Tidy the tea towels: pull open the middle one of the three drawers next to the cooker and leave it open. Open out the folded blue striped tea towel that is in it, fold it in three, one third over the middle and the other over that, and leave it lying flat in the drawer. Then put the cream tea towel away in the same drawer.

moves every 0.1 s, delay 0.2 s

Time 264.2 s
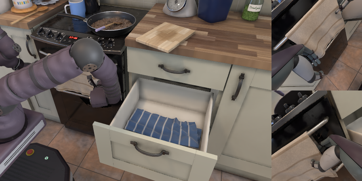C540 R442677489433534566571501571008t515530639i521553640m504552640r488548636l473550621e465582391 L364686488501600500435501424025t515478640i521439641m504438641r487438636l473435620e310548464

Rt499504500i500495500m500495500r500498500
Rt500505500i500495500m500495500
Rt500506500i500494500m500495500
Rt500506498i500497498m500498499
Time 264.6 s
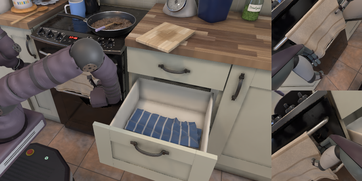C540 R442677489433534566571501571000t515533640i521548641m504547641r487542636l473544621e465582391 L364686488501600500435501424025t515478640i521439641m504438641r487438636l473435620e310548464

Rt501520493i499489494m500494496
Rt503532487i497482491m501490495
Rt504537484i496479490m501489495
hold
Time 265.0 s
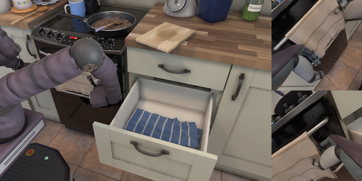C540 R442677489433534566571501571000t515534640i522547641m504545641r487542636l473544621e465582391 L364686488501600500435501424025t515478640i521439641m504438641r487438636l473435620e310548464

Ri498478489m500491495
Rm501491495
Ri495477488
Rt503535484
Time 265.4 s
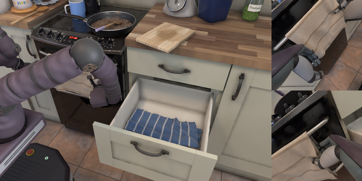C540 R442677489433534566571501571000t516537640i522549642m503542640r487542636l473544621e465582391 L364686488501600500435501424025t515478640i521439641m504438641r487438636l473435620e310548464

hold
Rm499491495
hold
hold
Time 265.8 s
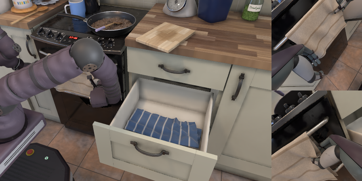C540 R442677489433534566571501571000t517537640i522549643m505542640r487542636l473544621e465582391 L364686488501600500435501424025t515478640i521439641m504438641r487438636l473435620e310548464

hold
hold
hold
hold
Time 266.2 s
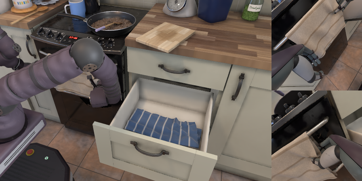C540 R442677489433534566571501571000t516537640i521549643m503542640r487542636l473544621e465582391 L364686488501600500435501424025t515478640i521439641m504438641r487438636l473435620e310548464

hold
hold
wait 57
Ri497475487
hold
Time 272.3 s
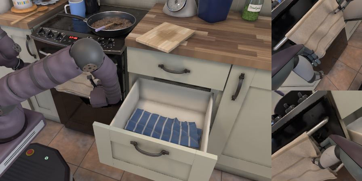C540 R442677489433534566571501571000t516537640i521549643m503542640r487542636l473544621e465582391 L364686488501600500435501424025t515478640i521439641m504438641r487438636l473435620e310548464

hold
R497492488
R495485477
R495479467
R495474465
R497467466
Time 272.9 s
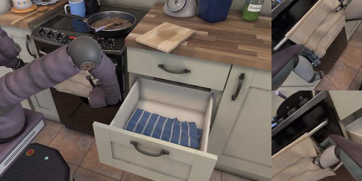C540 R441674484433534566571501571000t516537640i520550643m503542640r487542636l473544621e463577388 L364686488501600500435501424025t515478640i521439641m504438641r487438636l473435620e310548464

R499458470
R502448475
R505440480
R506436484
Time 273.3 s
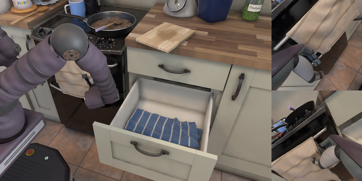C540 R441663474434534567571501570000t516537640i520550643m503542640r487542636l473544621e453564383 L364686488501600500435501424025t515478640i521439641m504438641r487438636l473435620e310548464

R506436487
R507436488
R508434489500500499500
R509432490499501498500
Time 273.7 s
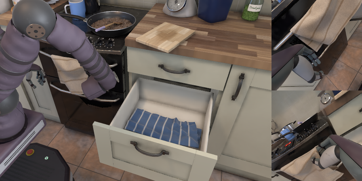C540 R444643470433534566571501570000t516537640i520550643m503542640r487542636l473544621e434547381 L364686488501600500435501424025t515478640i521439641m504438641r487438636l473435620e310548464

R510431490498502497500
R510429490497504495500
R511428489496505494500e424480500
R512426488495506492500e424485502
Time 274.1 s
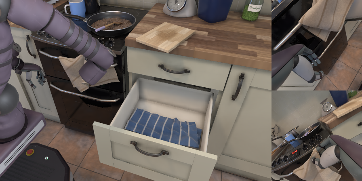C540 R447622467436537567572501569000t516537640i520550643m503542640r487542636l473544621e412537379 L364686488501600500435501424025t515478640i521439641m504438641r487438636l473435620e310548464

R514426487494507491500e429491504
R516425487494507490500e436496505
R517424487494508489500e444499506
R518426486493508488500e453501508
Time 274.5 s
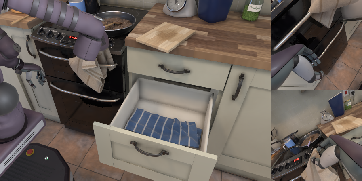C540 R452603464443546568576498565000t516537640i520550643m503542640r487542636l473544621e394534379 L364686488501600500435501424025t515478640i521439641m504438641r487438636l473435620e310548464

R520430484492509488500e462502510
R527439480491510486500e473502513
R535448476490512485500
R543461472489513483500
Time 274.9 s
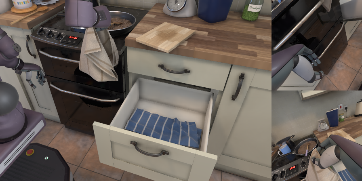C540 R460579458458559569582492557000t516537640i520550643m503542640r487542636l473544621e376534383 L364686488501600500435501424025t515478640i521439641m504438641r487438636l473435620e310548464

R549471468489513483500
R552480465489513482500e509499512
R555485464489513482500e512499512
R554489464489513482500e513499512
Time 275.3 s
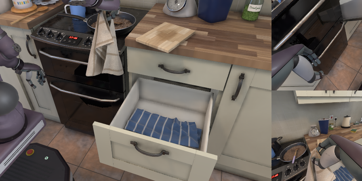C540 R474570450476572566586485548000t516537640i520550643m503542640r487542636l473544621e374534386 L364686488501600500435501424025t515478640i521439641m504438641r487438636l473435620e310548464

R554492465488513482500
R555495466488513482500
R555499468488513482500
R553503468489513483500
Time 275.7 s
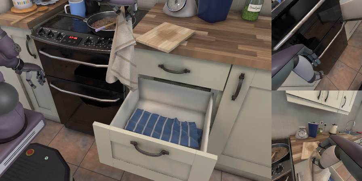C540 R495567437502582557588472537000t516537640i520550643m503542640r487542636l473544621e380533390 L364686488501600500435501424025t515478640i521439641m504438641r487438636l473435620e310548464

R550507467490513483500e517500505
R546510467490512484500
R544512467490512484500
R543514467490512484500
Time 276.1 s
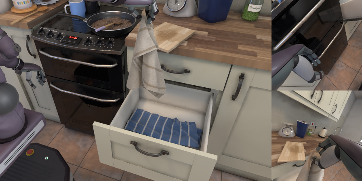C540 R511568428522586546587461530000t516537640i520550643m503542640r487542636l473544621e384533390 L364686488501600500435501424025t515478640i521439641m504438641r487438636l473435620e310548464

R543515468490512484500
R543514469490512484500
R542514471490511485500
R537512475491510486500
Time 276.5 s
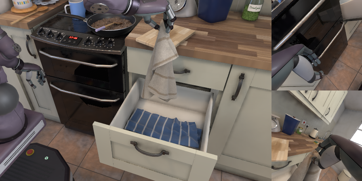C540 R528573416543584532582449524000t516537640i520550643m503542640r487542636l473544621e392533389 L364686488501600500435501424025t515478640i521439641m504438641r487438636l473435620e310548464

R531510479492509488500
R520506486
hold
hold
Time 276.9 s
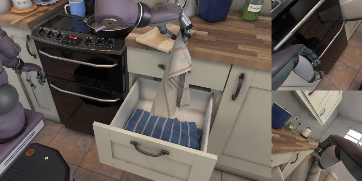C540 R539576408556580519578440521000t516537640i520550643m503542640r487542636l473544621e398534386 L364686488501600500435501424025t515478640i521439641m504438641r487438636l473435620e310548464

R500498498499501498500
hold
R499499499
hold
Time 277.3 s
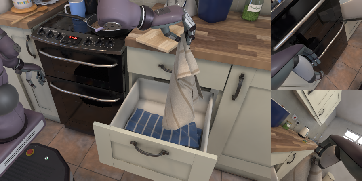C540 R541576408558579518576439521000t516537640i520550643m503542640r487542636l473544621e399534386 L364686488501600500435501424025t515478640i521439641m504438641r487438636l473435620e310548464

hold
hold
hold
hold
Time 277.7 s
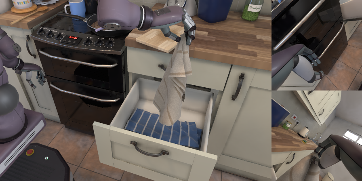C540 R541576408559579517576439521000t516537640i520550643m503542640r487542636l473544621e399534386 L364686488501600500435501424025t515478640i521439641m504438641r487438636l473435620e310548464

hold
hold
hold
hold
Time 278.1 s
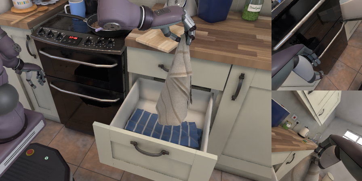C540 R541576408559579517576439521000t516537640i520550643m503542640r487542636l473544621e399534386 L364686488501600500435501424025t515478640i521439641m504438641r487438636l473435620e310548464

hold
hold
hold
hold
